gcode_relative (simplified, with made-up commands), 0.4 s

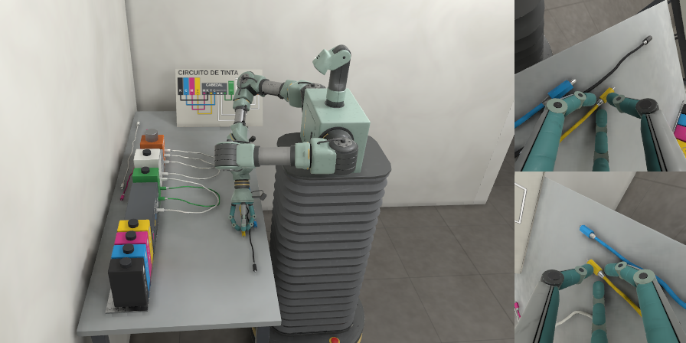R 339 -423 16, -1 -64 -77, 1 77 -64, 21, tips 0 -20 147, 17 6 145, -17 7 145. L 340 92 16, 0 64 -77, 0 77 64, 20, tips 0 20 147, 15 -7 145, -16 -7 145. Base. Camera 473 1418 1181, -11 -82 -56, -99 10 4

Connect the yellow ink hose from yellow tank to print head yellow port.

T1 G91 G1 X-0.5 Y0.2 Z-1.2 A0.0 B0.0 C0.0 S27.8
T1 M100 (index) 1.2 2.7 1.7
T1 M100 (middle) -1.1 2.6 0.9
T2 G91 G1 X0.0 Y0.0 Z0.0 A0.0 B0.0 C0.0 S15.7
T2 M100 (index) -12.6 7.0 -2.5
T2 M100 (middle) 12.2 7.6 -2.5
